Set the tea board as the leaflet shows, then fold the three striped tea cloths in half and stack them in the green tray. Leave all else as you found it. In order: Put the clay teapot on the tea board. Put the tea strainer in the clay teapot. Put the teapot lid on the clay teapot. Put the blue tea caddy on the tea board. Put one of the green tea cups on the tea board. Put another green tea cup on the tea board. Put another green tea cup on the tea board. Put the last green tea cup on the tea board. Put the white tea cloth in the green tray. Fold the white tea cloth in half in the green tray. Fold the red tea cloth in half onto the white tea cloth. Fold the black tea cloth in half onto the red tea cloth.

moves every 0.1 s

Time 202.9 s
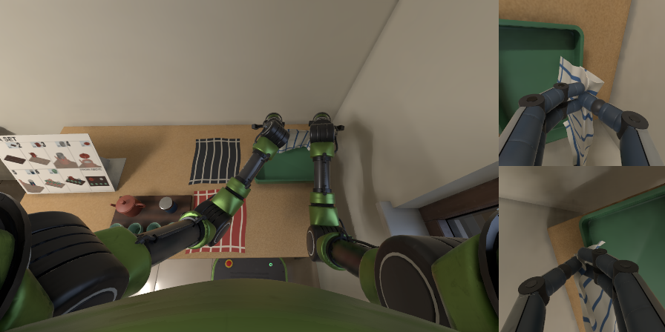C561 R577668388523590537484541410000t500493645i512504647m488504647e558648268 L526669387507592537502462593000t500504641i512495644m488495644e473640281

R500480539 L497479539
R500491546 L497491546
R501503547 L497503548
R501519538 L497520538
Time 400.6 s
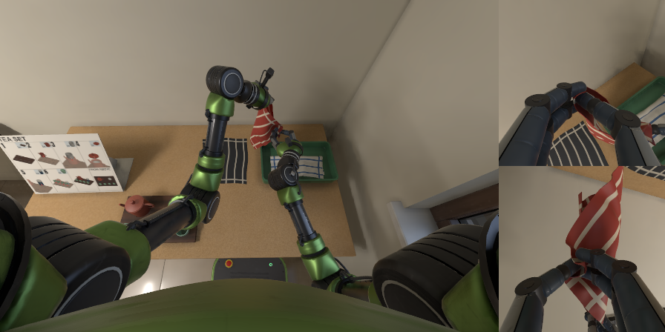C561 R526656373472531591407517466000t500491644i512501646m488500645e558658238 L512622391527556578578535448000t500500643i512497647m488498647e462642295

hold
hold
hold
hold
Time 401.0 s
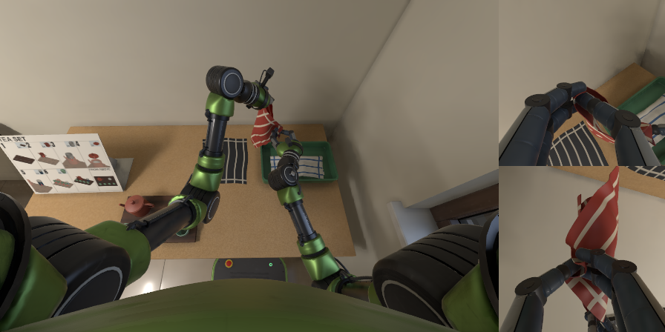C561 R526656373472531591407516466000t500491644i512501646m488500645e558658238 L512622391527556578578535448000t500500643i512497647m488498647e462642295

hold
hold
hold
hold
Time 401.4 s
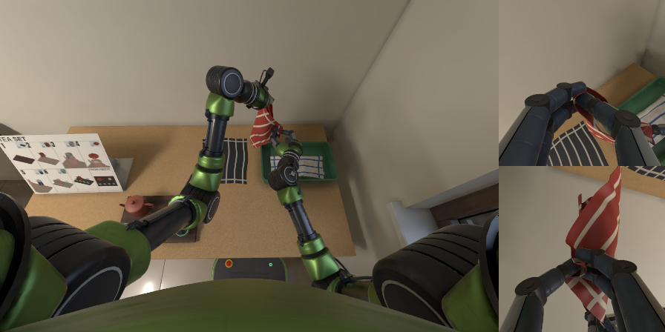C561 R526656373472531591407516466000t500491644i512501646m488500645e558658238 L512622391527556578578535448000t500500643i512497647m488498647e462642295

hold
hold
hold
hold
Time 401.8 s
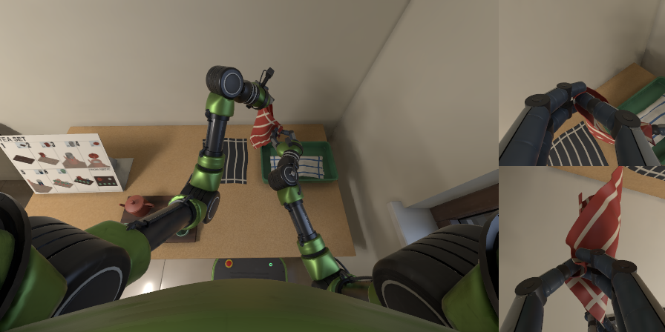C561 R526656373472531591407516466000t500491644i512501646m488500645e558658238 L512622391527556578578535448000t500500643i512497647m488498647e462642295

R501499499499500499500 L500499498499499499500
R502498498499500498500 L501500498498498498500
R504498498498500497500 L502500497496496497500
R506497497498499496500 L502500497495494496500
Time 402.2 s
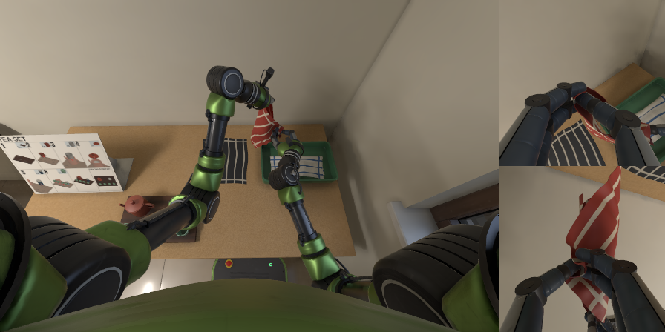C561 R527655373473532591408518466000t500492644i512501646m488500645e558658238 L512622390526557578580532449000t500500643i512497647m488498647e462642295

R509497496497499495500 L503500496493492495500
R511496495496499493500 L504501496492490493500
R512496495495500492500 L505501495490489492500
R513496494495500491500 L505502494489488492500
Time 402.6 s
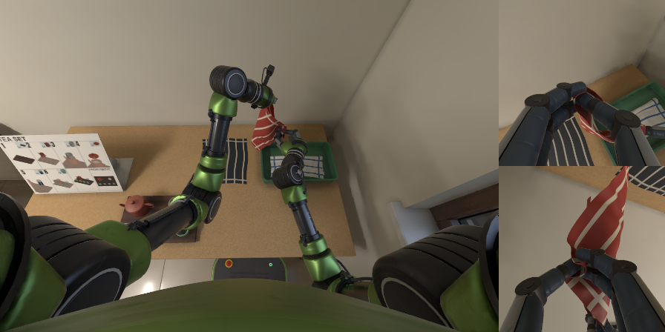C561 R531655372475538589410523464000t500492644i512501646m488500645e558657237 L513623389522563575587521456000t500500643i512497646m488498647e463642295

R514496494494500491500 L505502494488487491500
R515495494494499491500 L505502494488487491500
R515495494494499491500 L505502495488487491500
R514495494495499491500 L505502495489487491500
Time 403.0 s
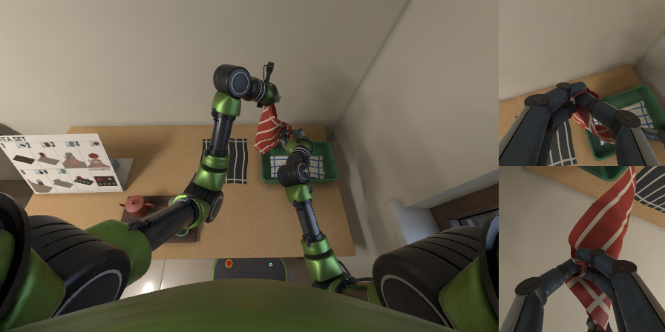C561 R535653370478546586413530462000t500492644i512501646m488500645e557657237 L515624388519570569594507467000t500500643i512497646m488499647e464641296

R514495495495500491500 L505503494489487491500
R514495495495500492500 L505502494489487491500
R514495495494500491500 L505502494488487491500
R514495494494499491500 L505502494488487491500
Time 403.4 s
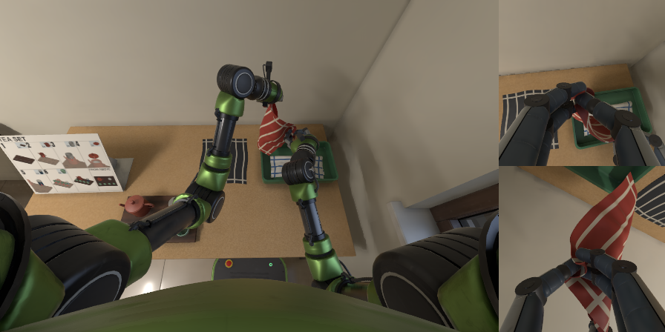C561 R540652369483554583416536459000t500492644i512501646m488500645e557657237 L517625386516577562598494481000t500500643i512497646m488499647e465641296

R514495494494499491500 L504502494488487491500
R514495495495499491500 L504502494489487491500
R514495495495499491500 L504502494489487491500
R515495495495499491500 L505503494488487491500
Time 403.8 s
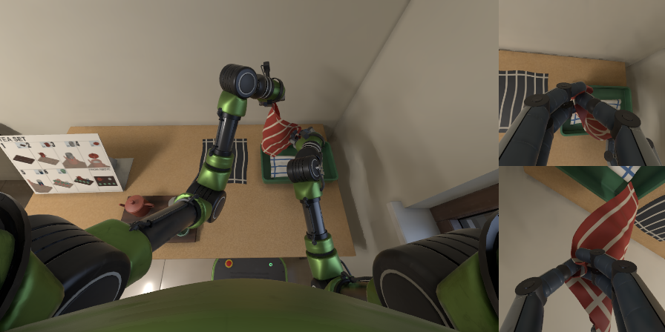C561 R545651367488560579420542456000t500492644i512501646m488500645e557658237 L518626384516583554598483497000t500500643i512497646m488499647e466641296

R516495495494499491500 L506504493489487491500
R518495495492499490500 L507505492489487492500
R521494495491498490500 L509507489491486493500
R524493495489497489500 L511508487491486493500
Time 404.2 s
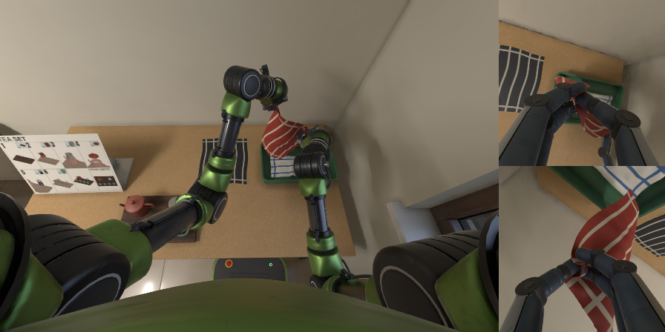C561 R551650366493568573426546451000t500492644i512501646m488500645e556658239 L521628382516587546596475514000t500500643i512497646m488499647e467641295

R527493495488496489500 L512510485492486493500
R528492495487495488500 L512511484493487494500
R528491496487495489500 L512512483493487494500
R528492496487495489500 L512512483493487494500
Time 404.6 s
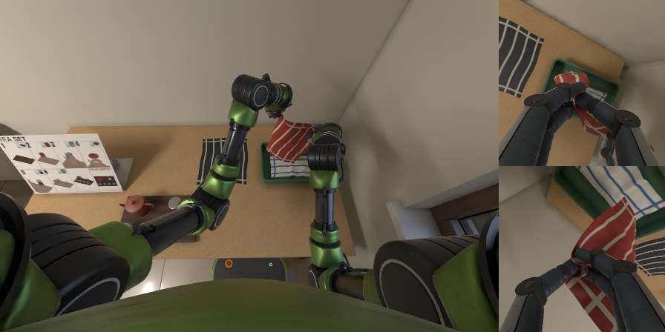C561 R561648365499578563435547441000t500492644i512501646m488500645e555658244 L525632377516590541591470530000t500500643i512496646m488499647e468643291

R528492496487496489500 L513512483493486493500
R528493496487496488500 L513512483493486493500
R527493495487495488500 L513512482493486494500
R527493495487495489500 L512513481493487494500
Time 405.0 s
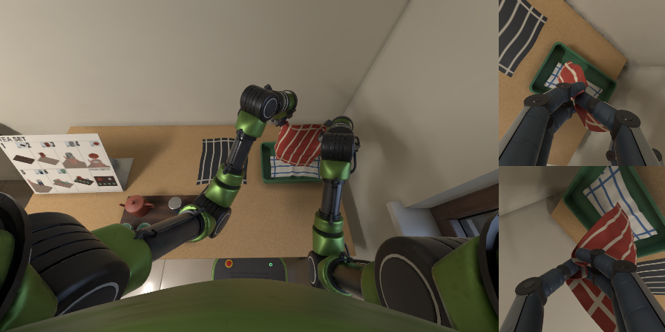C561 R570646363506586551444545431000t500492644i512501646m488500645e555657252 L529636372516592536582467546000t500500643i512496646m488499647e470645287

R526494494489495492500 L511513480494490496500
R523494494490495494500 L511512479495493497500
R520495493492495496500 L509511479497495498500
R517496493493495497500 L508510480497497498500
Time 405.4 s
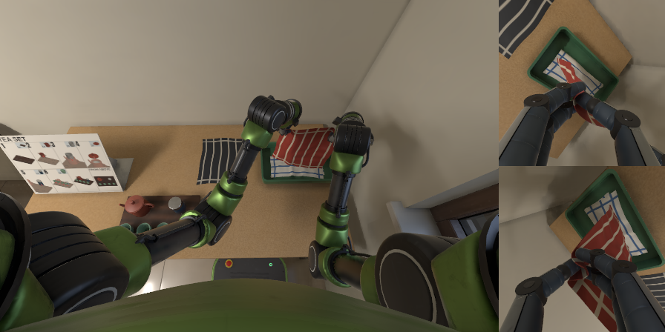C561 R578645362510590542451541423000t500492644i512501646m488500645e556657258 L533640365517593533577467555000t500500643i512496646m488499647e470647282

R515496494494496498500 L506508482498497499500
R513497495494496498500 L505507484498498499500
R511498496495497499500 L505506487499498499500
R508498496496498499500 L503505489499498499500
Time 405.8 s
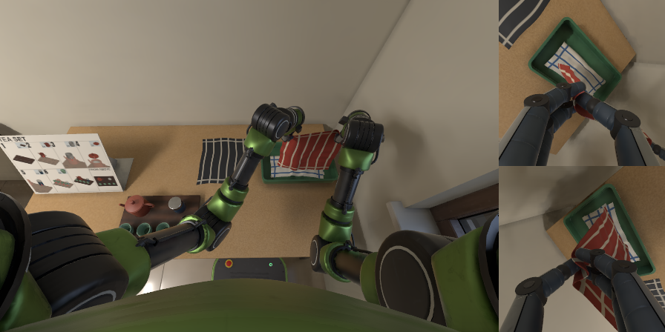C561 R582644360509593536455537419000t500492644i512501646m488500645e558656261 L535643361517593531575467557000t500500643i512496646m488499647e470648279

R506498497497499499500 L502504492
R503498497498499499500 L501502493499499500500
R502499498
L500500497
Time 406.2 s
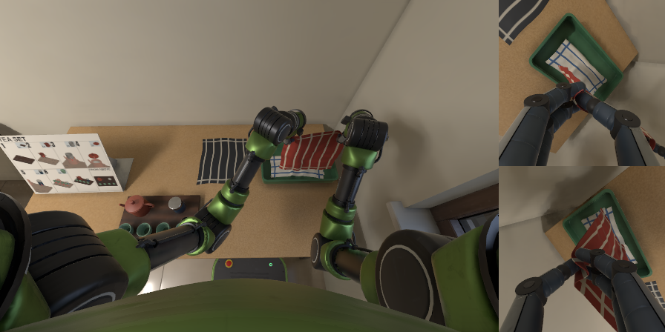C561 R584644360510593534456535417000t500492644i512501646m488500645e558656263 L536644359517594531575468558000t500500643i512496646m488499647e470649277

hold
hold
hold
hold
hold
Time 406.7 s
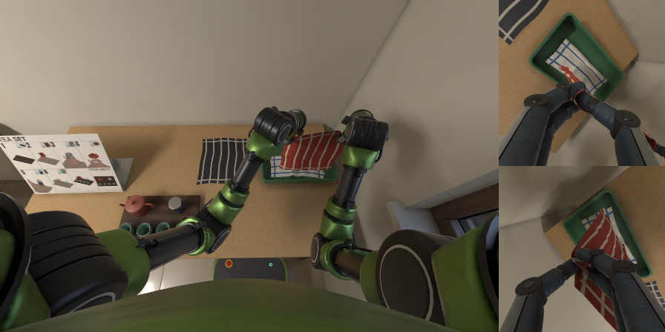C561 R584644360510593534456535417000t500492644i512501646m488500645e558656263 L536644359517594531575468558000t500500643i512496646m488499647e470649277

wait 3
R499500498 L498500498
R498501497 L498501497
R497503496499500500500 L497503496
R496505494 L496505495500501500500
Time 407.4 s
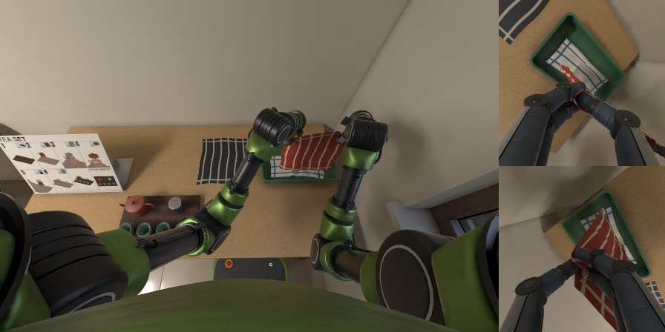C561 R583645359510594534456535417000t500492644i512501646m488500645e558656262 L536645358517594531575468558000t500500643i512496646m488499647e469649277

R496507493 L495507493499501500500
R495509491499500500500 L494509492499502500500
R495510491 L493511490499502500500
R494511490499500499500 L493512490499502500500
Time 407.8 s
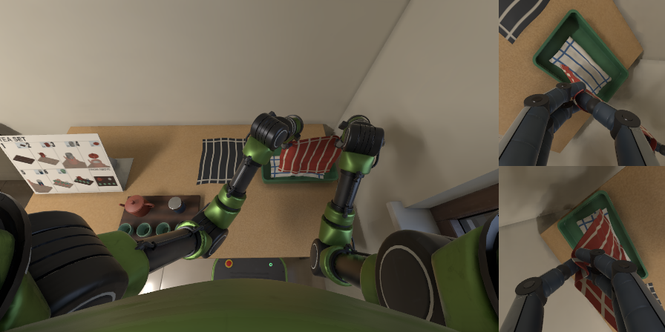C561 R582648357510594533456534417000t500492644i512501646m488500645e557657259 L534648356517594529576468557000t500500643i512496646m488499647e467650274

R494512490498500499500 L493512490499502501500
R493513490 L493513490499502501500
R494514491 L494514491499502500500
R496515493499500500500 L495515493
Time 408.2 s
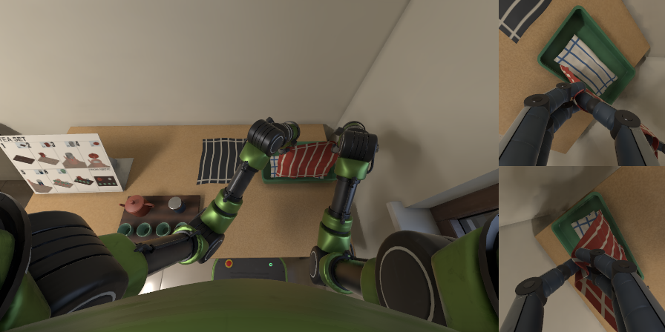C561 R581652354510594531456533416000t500492644i512501646m488500645e556657254 L532653353517595528577470556000t500500643i512496646m488498647e464652271

R498516496 L497516496499501500500
R498516499 L498516499
R499515503 L499515503
R499514507500499500500 L499514507500499500500
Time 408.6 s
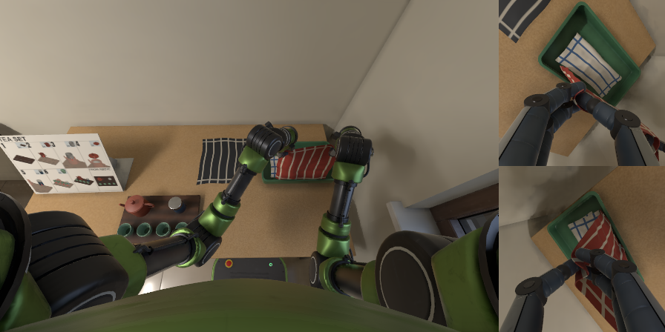C561 R580658354510595531456532416000t500492644i512501646m488500645e556658251 L532658353517595527578470555000t500500643i512496646m488498647e463653269

R499512511 L499512510
R499510513 L499510513500498499500
R499509514500499499500 L499509514
R499508514 L499508514
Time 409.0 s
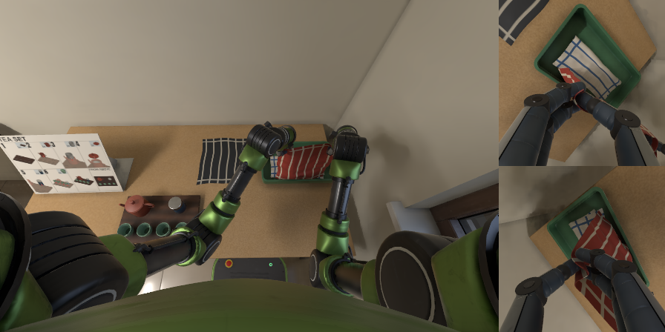C561 R580662358510595531458532415000t500492644i512501646m488500645e556658252 L532662358517595527577470557000t500500643i512496646m488498647e463653270

R499508514 L499509514500499499500
R499509514500499500500 L499509513
R499509513 L499509513
R499510513500498500500 L499509513500499500500
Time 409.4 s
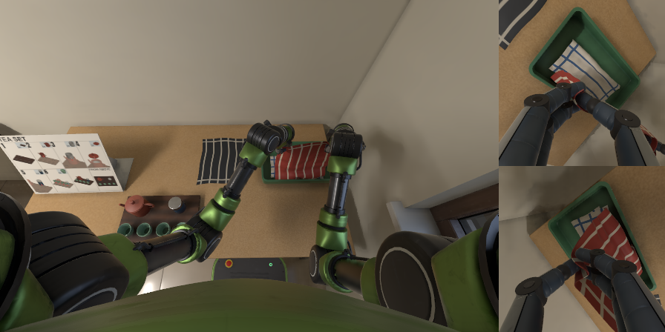C561 R580665363510595530458532415000t500492644i512501646m488500645e556657255 L532665362517595527576470557000t500500643i512496646m488498647e463652272

R499510513 L499510513
R500510513 L499511513500498499500
R500511512500499499500 L499511512
R499511512 L499511512
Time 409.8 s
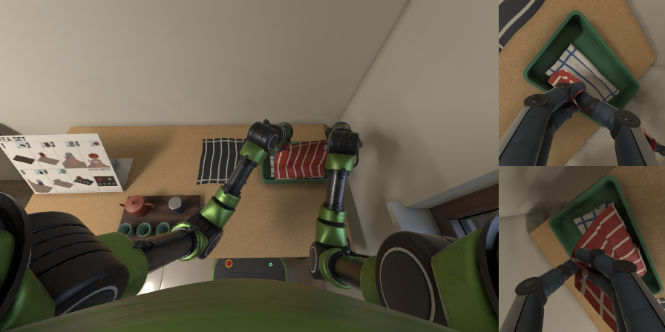C561 R580668368510595531460532414000t500492644i512501646m488500645e556657257 L532668367517595527575469559000t500500643i512496646m488498647e463652274

R499511511500498499500 L499511511500499499500
R499511511 L498511511
R499511511 L498511511500498500500
R500510510 L499510510
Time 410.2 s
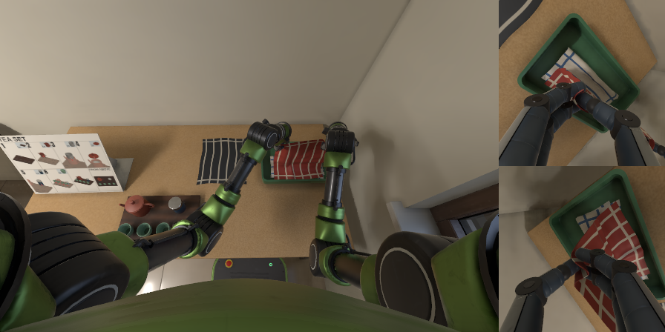C561 R580672371510595531461532413000t500492644i512501646m488500645e557657259 L532672371517595528574469560000t500500643i512496646m488498647e464651275

R499508509501499499500 L499509509500498500500
R499507507 L499507507
R499505505 L499505505
R499504503500499500500 L499503503500500499500
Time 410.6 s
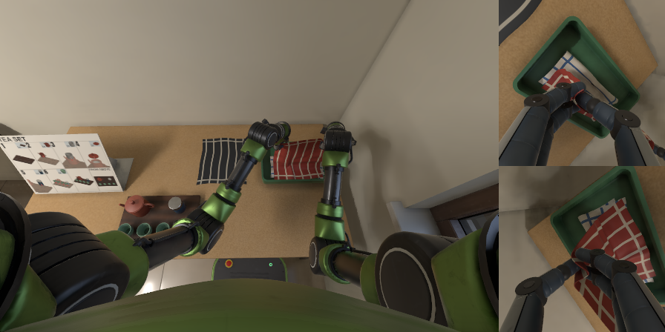C561 R580675374510594531462533413000t500492644i512501646m488500645e557656260 L532675373517595528573469561000t500500643i512496646m488498647e464650277

hold
R500500500
hold
hold
hold
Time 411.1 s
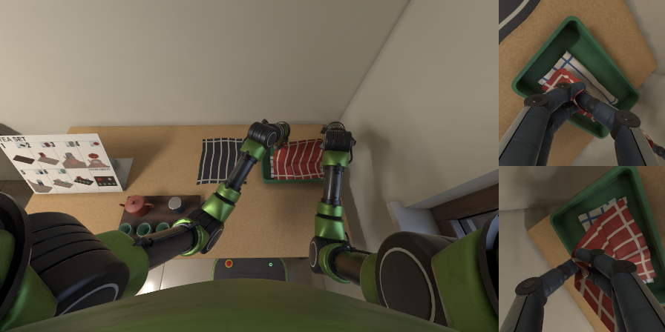C561 R580675374510595531463532413000t500492644i512501646m488500645e557656260 L532675373517595527573469560000t500500643i512496646m488498647e464650277

R499498499 L499498500
R499496499 L499496500
R499493498 L499493500
R499490498 L499491499
R500488497 L499489499
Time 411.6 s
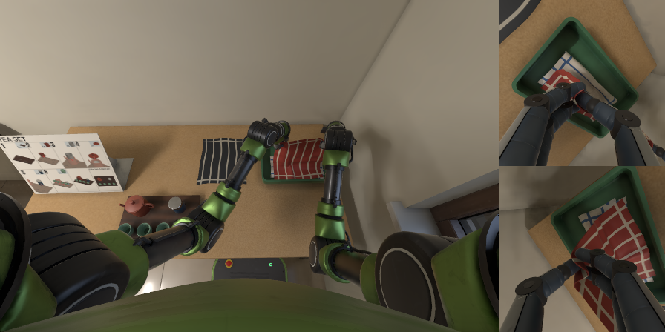C561 R580674374510595531463532413000t500492644i512501646m488500645e557656261 L532674374517595528573469560000t500500643i512496646m488498647e464650277

R500487497 L500488499
R500486496 L500486500
R499486496 L500486500
R499487497 L499487500
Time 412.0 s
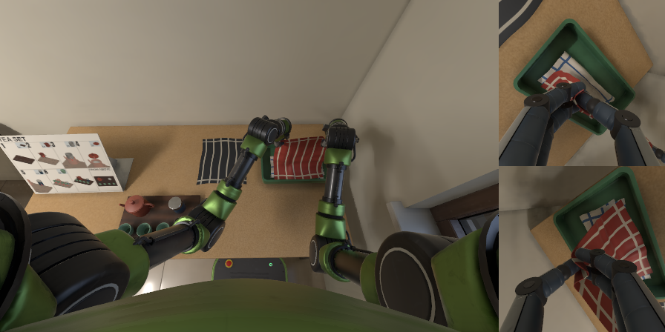C561 R580670373510595531463532413000t500492644i512501646m488500645e557656262 L532670374517595528574469560000t500500643i512496646m488499647e465650278

R499488497 L499488499
R499490497 L499490499
R499492498 L499492499
R499495498
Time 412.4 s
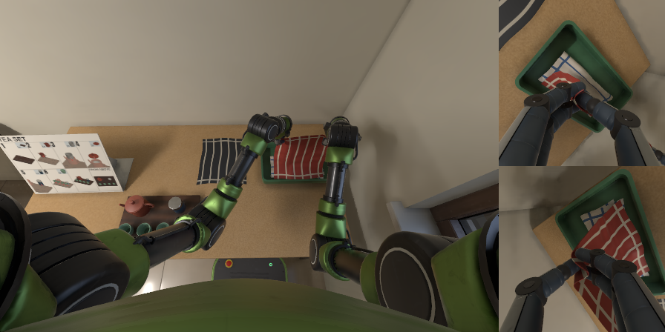C561 R580666373510595531463533413000t500492644i512501646m488500645e557656262 L532667374517595527573469560000t500500643i512496646m488499647e466649279

hold
hold
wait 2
R499499501 L499499501
R499500503 L499499502
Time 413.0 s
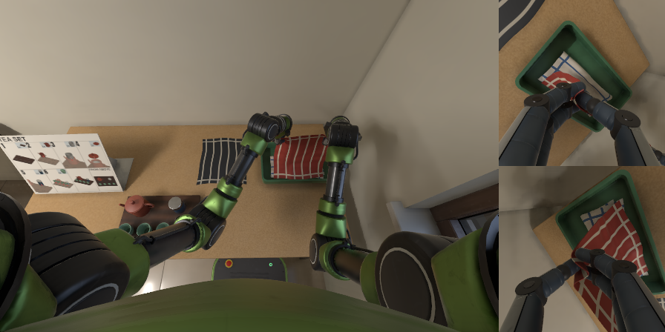C561 R580666373510595531463532413000t500492644i512501646m488500645e557656262 L532666374517595527573469560000t500500643i512496646m488499647e466649279

R499500506499500500500 L499500505
R499501508 L499501507501499500500
R500503510498500500500 L499504509
R500507511 L499507510
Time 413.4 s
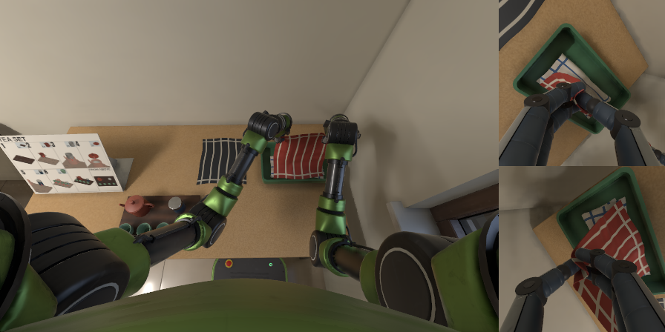C561 R580667375510595530463531413000t500492644i512501646m488500645e557655265 L532667376517594528573469561000t500500643i512496646m488499647e466648281

R500511511498500499500 L499511510500499499500
R499514510 L499514510499499499500
R499516510499499499500 L499516509
R499517509499499500500 L499517508499498500500
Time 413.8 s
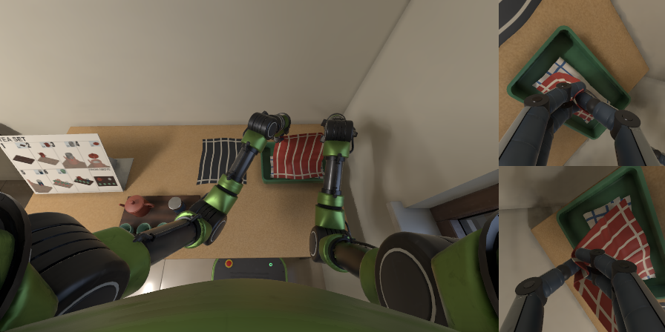C561 R580671379510595528463530412000t500492644i512501646m488500645e558655268 L532671380517595528573469561000t500500643i512496646m488499647e466648282

R500517509499499500500 L499517508499498499500
R500517509499499500500 L499517508498498499500
R500517509498499500500 L499517509
R500517510 L500517509498499499500
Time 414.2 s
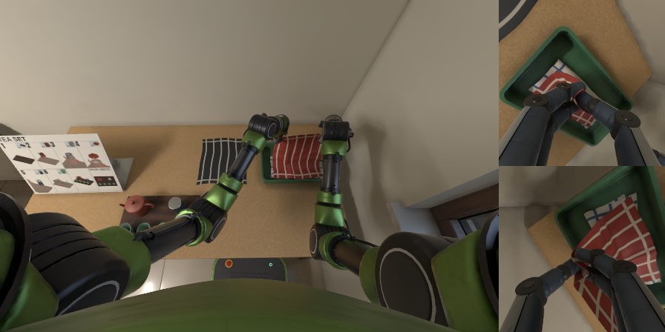C561 R580677382510596526464528411000t500492644i512501646m488500645e558654270 L532677383517595526571470563000t500500643i512496646m488499647e467647284

R500516511 L500517510498499499500
R500516511499500499500 L500516511498498500500
R499516512498500499500 L499515511498498500500
R499515512 L499515511
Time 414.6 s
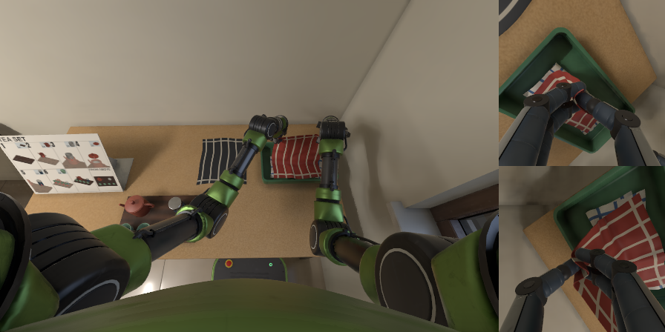C561 R580683386510596525465527410000t500492644i512501646m488500645e558653272 L532683386517596524570471565000t500500643i512496646m488499647e468645287

R499515512498499500500 L499515511498499499500
R500515512498499500500 L500515512498499499500
R500515512498499500500 L500515511498499499500
R500515511 L500515510
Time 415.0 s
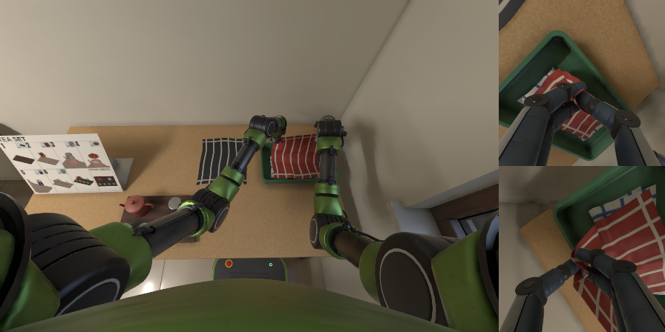C561 R580688390510597522465524409000t500492644i512501646m488500645e558652277 L532688390517596522569472566000t500500643i512496646m488499647e469643290

R500515504 L500515504499499500500
R501514497 L500515496
R501511490 L500512489501499500500
R501509484501501500500 L501509483
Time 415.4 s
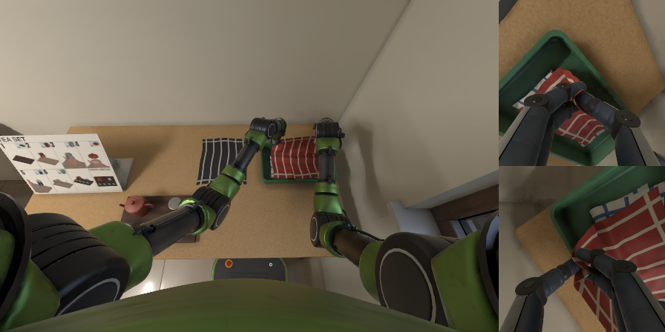C561 R581693391510597522466524409000t500492644i512501646m488500645e559652276 L532693391517596521569473567000t500500643i512496646m488498647e469642290

R501508482502501500500 L501508480502501500500
R501508481502501500500 L502507480502501500500
R502508481502501500500 L501508480502501500500
R502508481 L501509481
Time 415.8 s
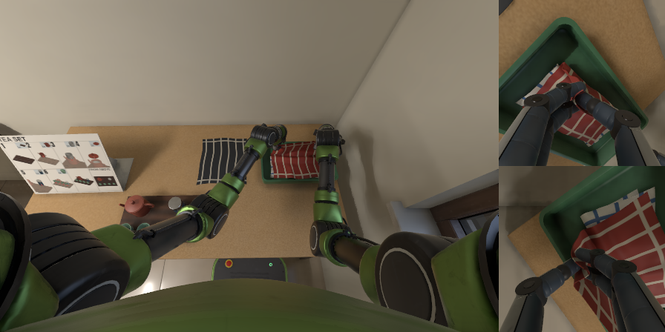C561 R581696385510597524465526410000t500492644i512501646m488500645e558654271 L533696385517596524570472566000t500500643i512496646m488498647e468646285

R501510482 L500510481501501500500
R501510482 L501510481
R500511483500501500500 L501511481500502500500
R501511483 L501511482
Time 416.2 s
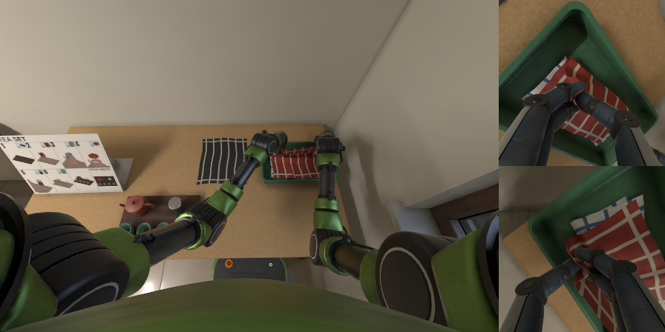C561 R582699380510597524464526410000t500492644i512501646m488500645e558655265 L534699379517596524570471565000t500500643i512496646m488498647e466648281

R500512483 L500512483500502500500
R501512483 L500513483
R500513484500501500500 L500512483
R501513485499501500500 L500513483499501500500
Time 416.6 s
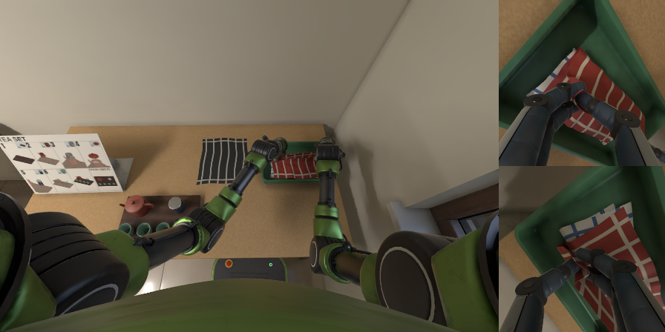C561 R582703375510597524463526411000t500492644i512501646m488500645e557656260 L534704374517596524572471564000t500500643i512496646m488498647e465650277

R501513486498501500500 L501513485498501500500
R501513486497501500500 L501513487497501500500
R501512489497501500500 L500513489496501500500
R500511490497501500500 L500512490496501500500
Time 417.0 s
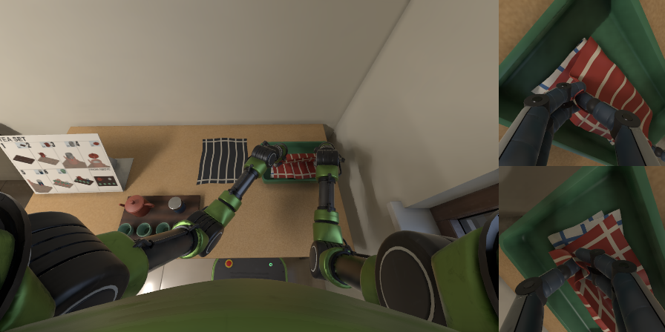C561 R583708371510597521462524410000t500492644i512501646m488500645e557657257 L535708370517596521572473564000t500500643i512496646m488498647e464651275

R500509492497501500500 L500510492497501500500
R500508493497501500500 L500507493498501500500
R500506495 L500505494498501500500
R500504496
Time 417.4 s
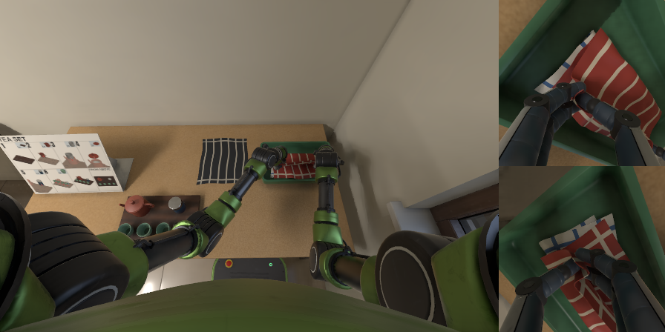C561 R583711368510598518461521410000t500492644i512501646m488500645e557657257 L535711368517597518573475564000t500500643i512496646m488498647e464651275

L499502497
hold
hold
hold
R499499498501500500500 L499499498501500499500
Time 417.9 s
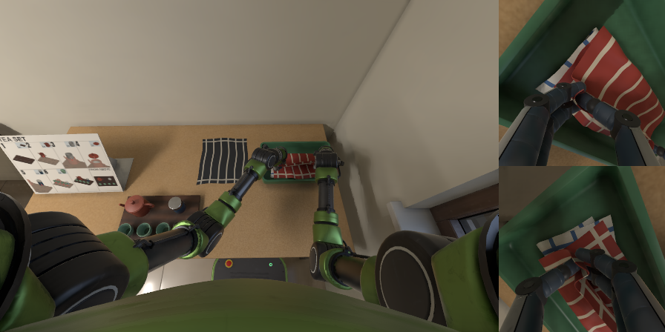C561 R583711368510598518461521410000t500492644i512501646m488500645e557657257 L535712367517597517573476563000t500500643i512496646m488498647e464651275

R500498497503500500500 L499498497502500499500
R500498496505500500500 L499498496504500499500
R500497494507500500500 L499497495505500499500
R500497494510500500500 L499496494507500498500
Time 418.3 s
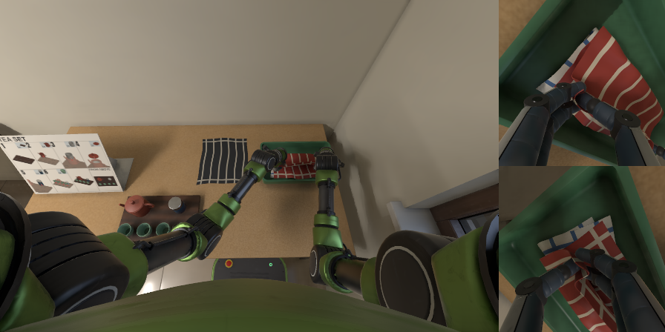C561 R583711367510597522461524411000t500492644i512501646m488500645e556657254 L535711366518596521573473563000t500500643i512496646m488498647e463652273

R501497493511499499500 L498496493508501498500
R501497492512499499500 L498497492508501498500
R501496492512499499500 L498496493509501498500
R501496492513500500500 L498497493509500498500
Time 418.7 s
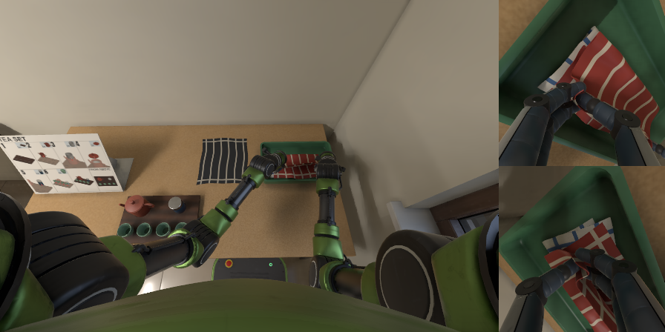C561 R584710366510593534462535414000t500492644i512501646m488500645e555658246 L534710365520594529573466559000t500500643i512496646m488498647e460654268

R501496492513500500500 L498496493509500498500
R501497492512500500500 L498497492508501498500
R500496493511500500500 L498496493508501498500
R500497494510499500500 L498497493507501498500
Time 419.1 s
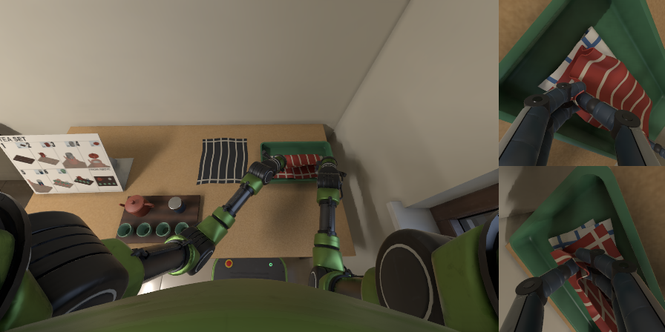C561 R584709364510588546462546420000t500492644i512501646m488500645e554658240 L534709363522590537573460555000t500500643i512496646m488498647e458655264

R500498495508499500500 L499497495506500498500
R500498496506500500500 L499498496
R501499497505500500500 L499499497503500499500
hold
